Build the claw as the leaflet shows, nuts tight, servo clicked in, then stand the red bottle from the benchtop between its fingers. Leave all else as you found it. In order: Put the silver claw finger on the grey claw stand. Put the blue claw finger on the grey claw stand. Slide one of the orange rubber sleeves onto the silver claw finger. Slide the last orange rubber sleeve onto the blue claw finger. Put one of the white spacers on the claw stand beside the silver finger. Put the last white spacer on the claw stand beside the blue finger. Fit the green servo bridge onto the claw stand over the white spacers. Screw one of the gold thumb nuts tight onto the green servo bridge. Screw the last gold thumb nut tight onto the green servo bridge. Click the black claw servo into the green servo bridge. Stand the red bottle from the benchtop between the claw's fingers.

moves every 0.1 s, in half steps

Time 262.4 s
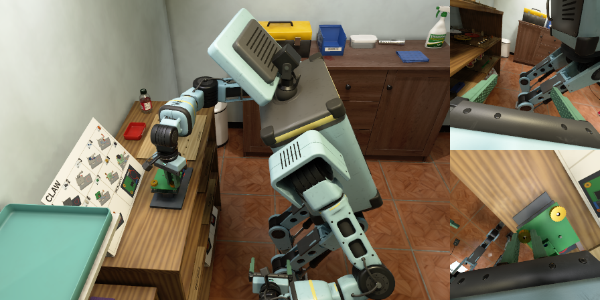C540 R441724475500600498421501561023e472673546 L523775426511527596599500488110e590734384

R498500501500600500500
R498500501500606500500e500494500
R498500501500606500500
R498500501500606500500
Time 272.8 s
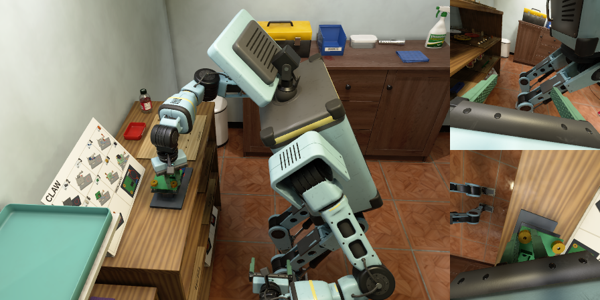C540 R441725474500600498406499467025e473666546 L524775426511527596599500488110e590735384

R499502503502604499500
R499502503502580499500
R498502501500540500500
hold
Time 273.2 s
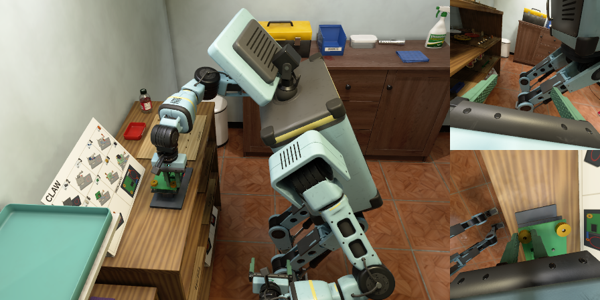C540 R441725474500600498401500513025e473664545 L523775426512527596599500488110e590734384

hold
R498502501500500500515
R498502501500500500508
hold
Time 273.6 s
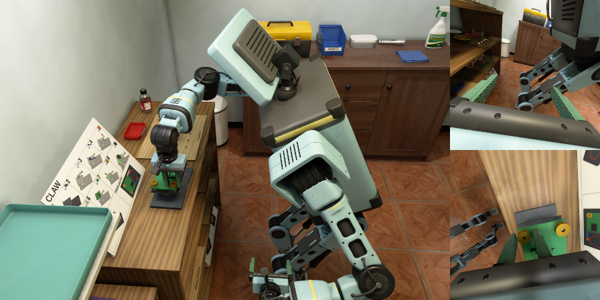C540 R441725474500600498401500514033e473664545 L523775426512527596599500488110e590734384

hold
R502500499500492500500
R502500499500456500500
R500500500500416500500e500502500
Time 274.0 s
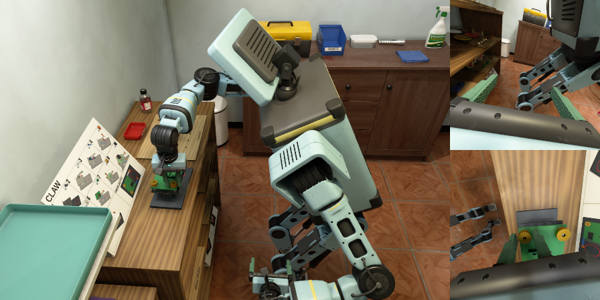C540 R441725474500600498400500491033e473665545 L523775426511527596599500488110e590734384

R500500500500398500500
R500500500500396500500
R500502500500396500500
R500500500500396500500e498508501
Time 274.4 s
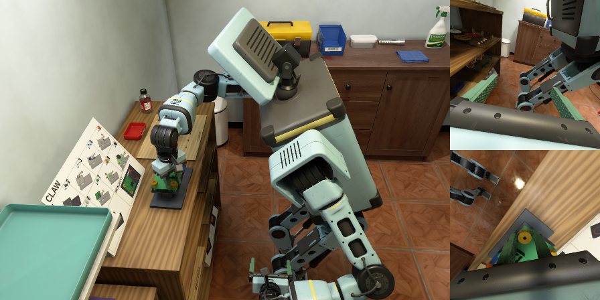C540 R441725474500600498429499430033e473667546 L523776426512527596599499488110e590734384

R500500500500396500500
R500500500500396500500
R500498500500396500500e500504500
R500500500500396500500
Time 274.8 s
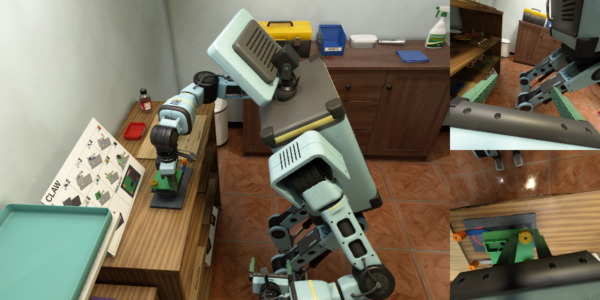C540 R441725474500600498509498400033e472669546 L523775426511527596599500488110e590734384

R500500500500396500500
R500502500500396500500e500504500
R500500500501396502500
R500500500501396502500
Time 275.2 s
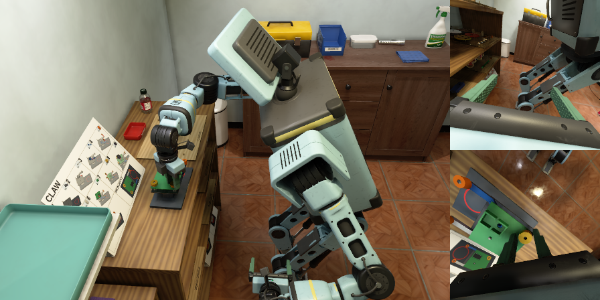C540 R441725474499600499577500436033e472670546 L523775426511527596599500488110e590734384

R500500500500396500500
R500500500500396500500e499500498
R500500500500396500500
R500500500500396500500
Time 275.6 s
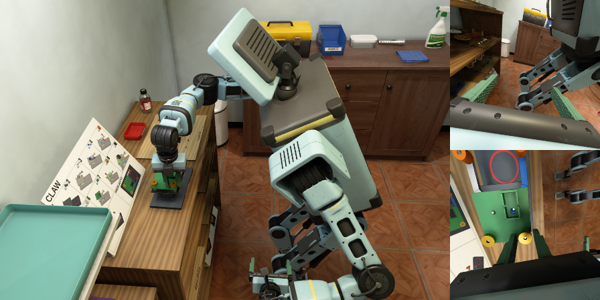C540 R441725474500600498600500508033e472671546 L523775426511527596599500488110e590734384

R500500500500396500500
R500500500500396500500e499500498
R500500500500396500500
R500500500500396500500
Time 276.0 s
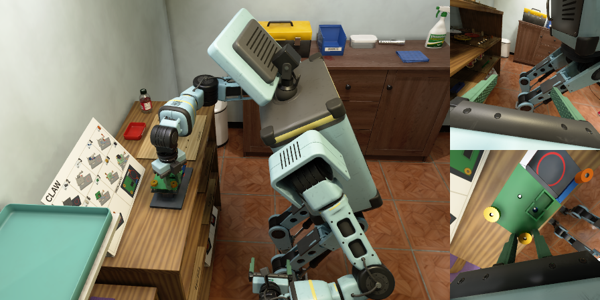C540 R441725474500600498572501570033e472672546 L523775426511527596599500488110e590734384

R500500500500396500500
R500500500500402500500e501500502
R500500500500438500500
hold
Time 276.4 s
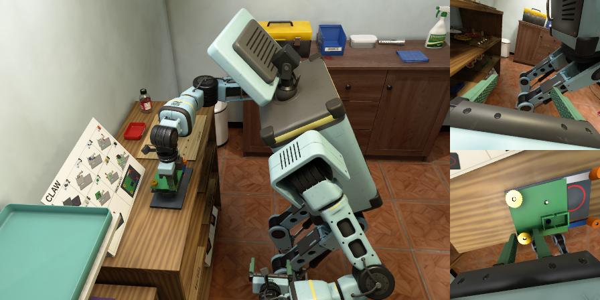C540 R441725475500600499513501599033e472673546 L523775426511527596599500488110e590734384

hold
hold
R500500500500500500479
hold
R499500498
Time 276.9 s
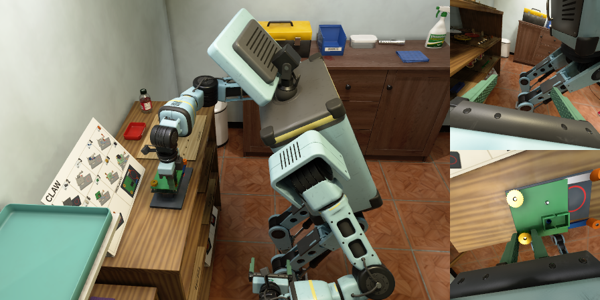C540 R441725474500600499513501599025e472673546 L523775426512527596599500488110e590734384

hold
R500500500500522500500
R500500500500562500500
R500500500500592500500e500494500
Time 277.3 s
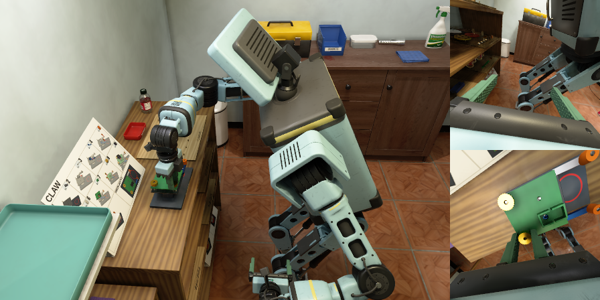C540 R441725474500600498543501591025e472673546 L523775426512527596599500488110e590734384

R500500500500600500500
R500500500500600500500
R500500500500602500500e500494500
R499500498500602500500
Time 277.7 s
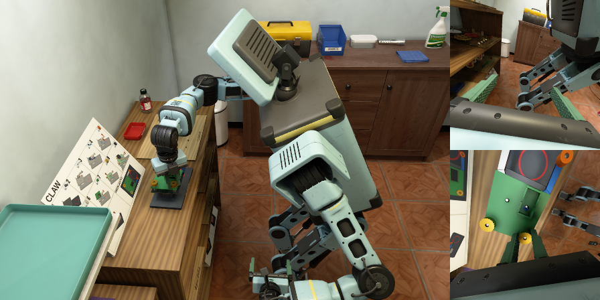C540 R441725475500600498593501536025e472672546 L523775426512527596599500488110e590734384

R499500498500600500500
R497500499500600500500e501492496
R497500499500602500500
R497500499500602500500
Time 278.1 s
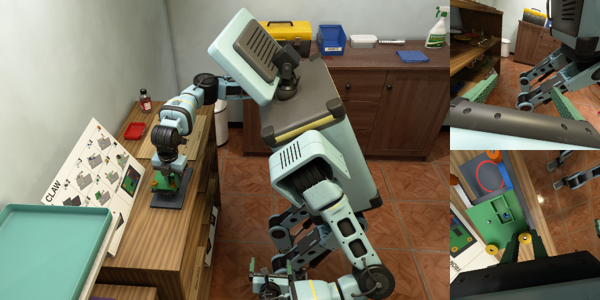C540 R441725475500600498596500471025e472671546 L523775426511527596599500488110e590734384

R497500499500602500500e501492496
R497500499500600500500
R497500499500600500500
R497500499500602500500e501496502
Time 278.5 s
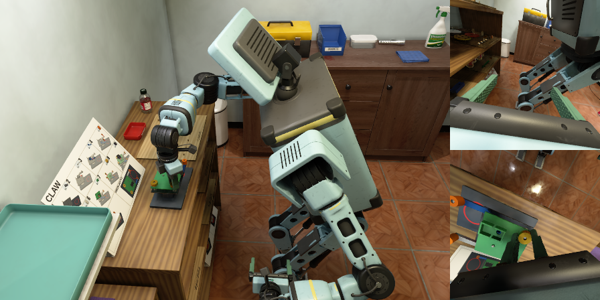C540 R441725474500600499542499409025e472670546 L523775426511527596599500488110e590734384

R497500499500602500500
R498500501500602500500e501488497
R500500500500602500500
R500500500500580500500
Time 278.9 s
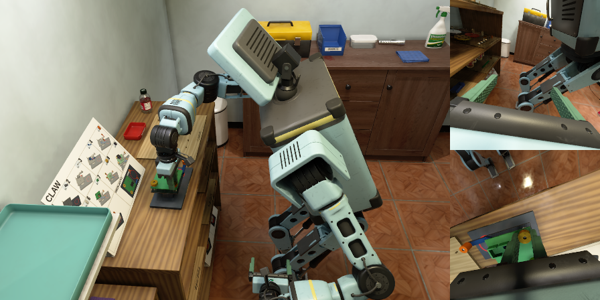C540 R441725474500600499470499405024e473668545 L523775426511527596599500488110e590734384

R500500500500540500500
hold
hold
R500500500500542500500
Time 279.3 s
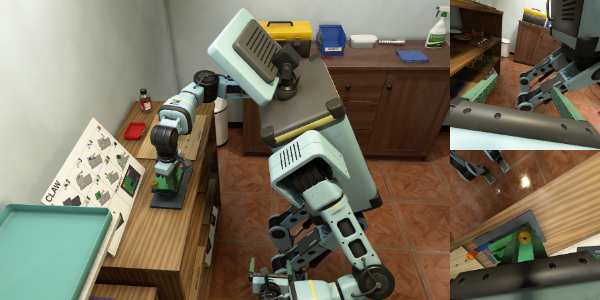C540 R441725474500600499458499409024e473668545 L523775426511527596599500488110e590734384

R500500500500574500500
R500500500500556500500e501490497
hold
hold
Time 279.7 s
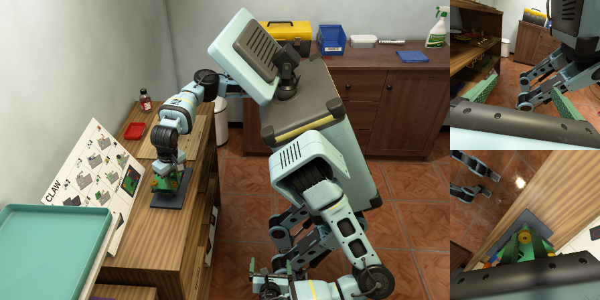C540 R441725474500600499432499427025e473666545 L523775426512527596599500488110e590734384

hold
R499500498500502500514
R499500498500502500511
hold
hold
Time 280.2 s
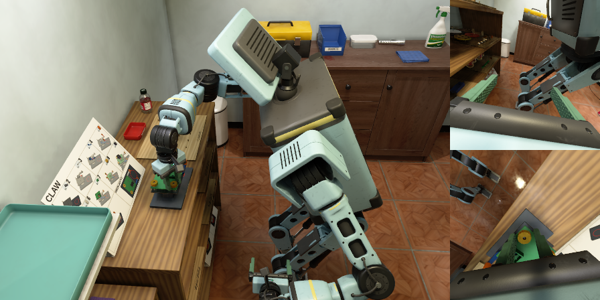C540 R441725474500600499431499428036e473666545 L523775426511527596599500488110e590734384

hold
hold
R501486502
R499474504499496498500
R501470516501482496500
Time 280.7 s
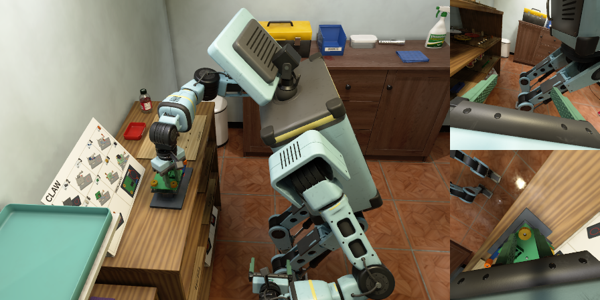C540 R441722475501600499433499426036e473665545 L523775426511527596599500488110e590734384

R502476533501464491500
R503484549502450487500
R504496558503440482500
R505502559505436482500
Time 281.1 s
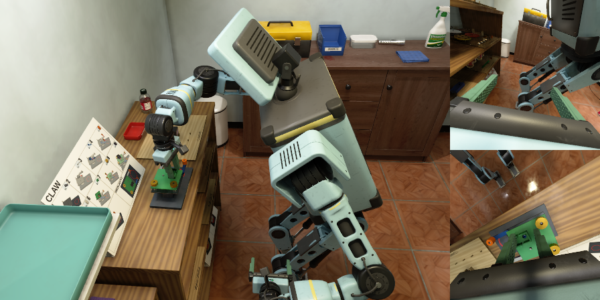C540 R442719484509600502461505408036e472666552 L523775426511527596599500488110e590734384

R505504561505436482500
R505502561503438482500e499500528
R503502562503438482500
R503500562505436482500
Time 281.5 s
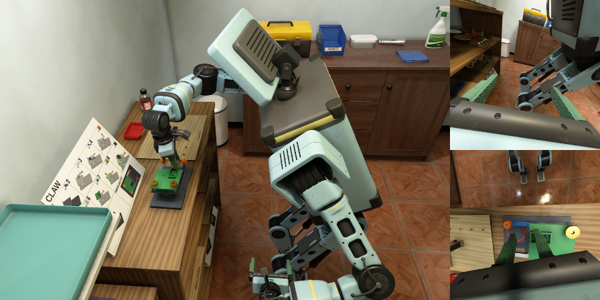C540 R443720499519597512515509402036e472667558 L523775426511527596599500488110e590734384

R503500562505436482504
R501500563507436483500e504482520
R500502565508436485500e506466517
R500500563508436487500e507458517
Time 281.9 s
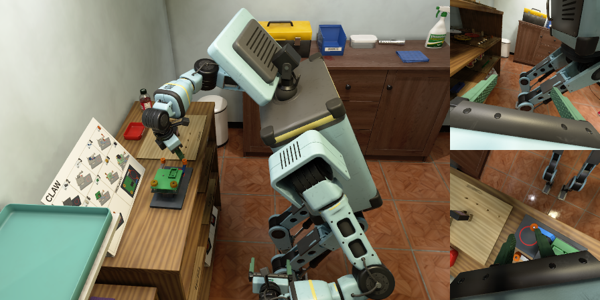C540 R443720513521594527561509421040e472664563 L523775426511527596599500488110e590734384

R498500566511436488500e509466522
R498500566511436488500e511462520
R496500564511436490503e513464527
R495500563512436492500e512478536
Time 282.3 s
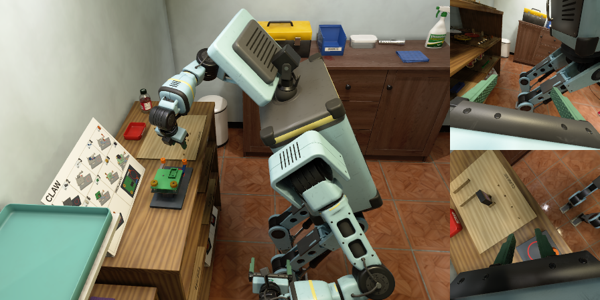C540 R442720527510590543591509460043e475656568 L523775426511527596599500488110e590734384

R495500563513436494506e511484541
R493500563512436498500e515480548
R493502561513436500503
R492500559513436500500
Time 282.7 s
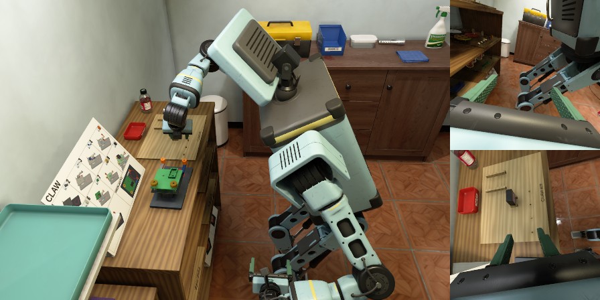C540 R441720539490586551599510502050e478652578 L523775426512527596599500488110e590734384

R493500557513436502504
R493500557512436505500
R493500555513436506505e537484568
R491500556515438508500e542486571
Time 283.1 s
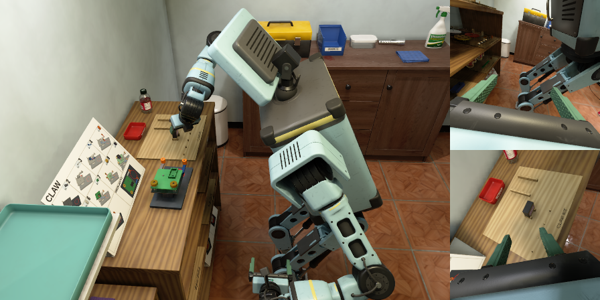C540 R439720552463580548586511549059e485649593 L523775426511527596599500488110e590734384

R492500553515438508504e548494577
R493502551513436506500e556518589
R495500550513436506505e569536602
R497502549513436508500e580556604
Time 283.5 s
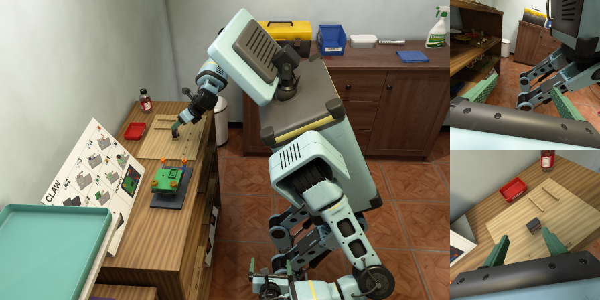C540 R438720565436571529548507588068e497652612 L523775426511527596599500488110e590734384

R496504546513438508500e592564603
R498518539511448507500e585562580
R499532530508460506500e566560554
R499534517506476504500
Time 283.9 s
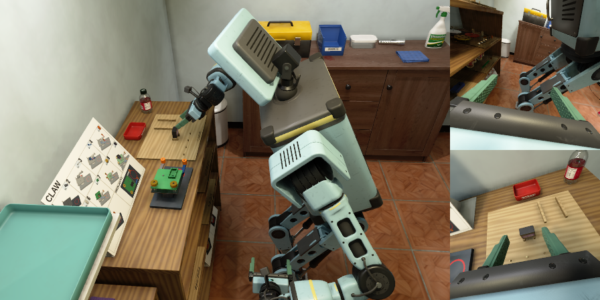C540 R437725573426566510514501599068e514666630 L523775426511527596599500488110e590734384

R498530507503492501505
R500518500500498500500
hold
R500502500500500500497
